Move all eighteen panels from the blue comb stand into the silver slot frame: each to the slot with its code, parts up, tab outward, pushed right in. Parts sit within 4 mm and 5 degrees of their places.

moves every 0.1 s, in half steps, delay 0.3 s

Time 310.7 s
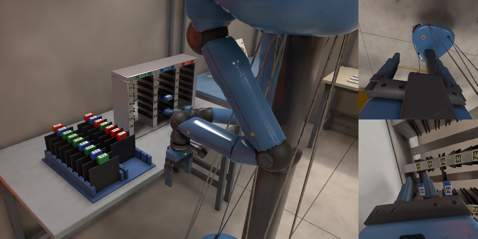C527 R494677604411525538481404518031e596629527 L506671464500600500564500577094e567605412

R467488461487494483500
R461488460486496480500
R454488458482498479500
R442486455482498474500
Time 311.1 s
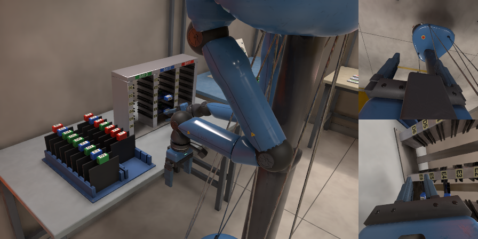C527 R489674595413538530468408525031e598629527 L506671464500600500564500577094e567605412

R436484453483502470500
R432482452484504469500
R433480450484504467500
R434476448487506465500
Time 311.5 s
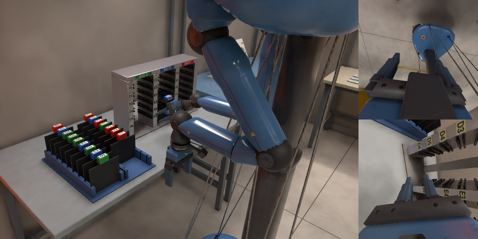C527 R478671585421557521451420535031e593629532 L506671464500600500564500577094e567605412

R439472446489506466500
R443468439489506466500
R447466434489508466500
R453466430489508466500
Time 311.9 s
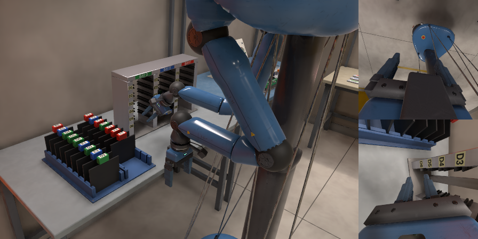C527 R463666574439577517435439545031e575628539 L506671464500600500564500577094e567605412

R458466427489508466500
R462472422491508465500
R467480416491508465500
R474496408491510467500
